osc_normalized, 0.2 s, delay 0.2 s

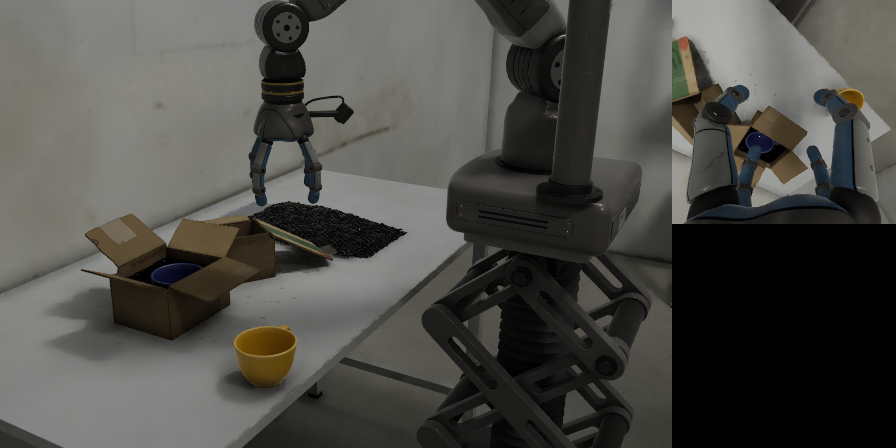R 312 307 224, 0 -1 -100, 10 100 -1, 93, tips 0 -56 126, 51 0 126, 0 51 126, -51 0 126. Camera -275 1170 534, 47 -82 -33, -86 -50 0

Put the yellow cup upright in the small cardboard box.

[-0.092, 0.208, -0.081, -0.002, -0.012, -0.148, -0.87, 0.000, 0.000, 0.000, 0.000, 0.000, 0.000, 0.000, 0.000, 0.000, 0.000, 0.000, 0.000]
